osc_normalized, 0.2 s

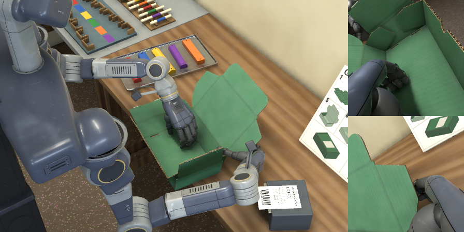R 518 -156 89, 6 94 -33, 94 -16 -31, 96, tips 18 -13 122, 21 100 125, 4 99 125, -13 100 122, -28 100 105. L 429 38 17, 0 0 -100, -3 100 0, 58, tips 16 -11 125, 22 -83 125, 4 -84 125, -12 -85 122, -27 -87 109. Base. Camera -173 -942 1259, 37 61 -70, 84 -54 -3

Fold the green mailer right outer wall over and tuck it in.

[-0.038, -0.041, -0.016, -0.162, -0.026, 0.016, -0.97, 0.002, 0.027, 0.010, 0.000, 0.000, 0.000, 0.000, 0.000, 0.000, 0.000, 0.000, 0.000, 0.000, 0.000, 0.000, 0.000, 0.000, 0.000, 0.000, 0.000, 0.000, -0.21, 0.000, 0.000, 0.000, 0.000, 0.000, 0.000, 0.000, 0.000, 0.000, 0.000, 0.000, 0.000, 0.000, 0.000, 0.000, 0.000, 0.000, 0.000]
